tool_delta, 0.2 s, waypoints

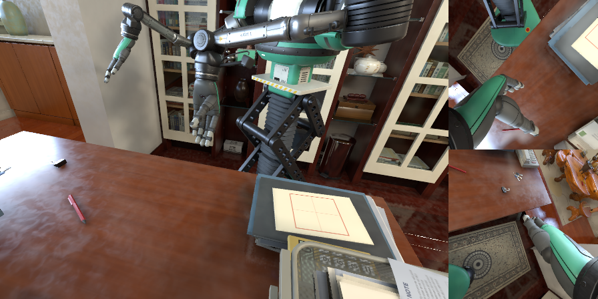R -357 189 880, 32 94 13, -88 34 -33, 30, tips 55 104 75, 27 144 96, 5 153 102, -18 145 97, -40 121 88. L -49 242 488, -27 64 -72, -22 -77 -60, 96, tips 15 10 124, 21 -99 126, 4 -104 126, -13 -104 122, -27 -100 105. Camera 446, 2 51 86, 100 -5 0

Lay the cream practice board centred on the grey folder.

done
